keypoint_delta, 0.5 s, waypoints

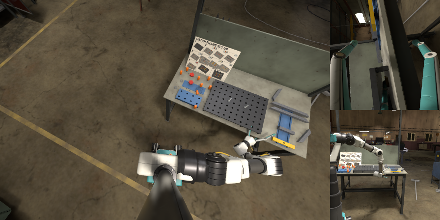R 841 1140 242, 84 13 52, -41 79 45, 175, tips 0 -96 200, 84 48 199, -86 48 199. Base. Camera 1962, 0 93 36, 100 0 0

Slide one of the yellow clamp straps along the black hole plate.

R490504475494507510502500490t500500500i499500500m518512502 B500500500
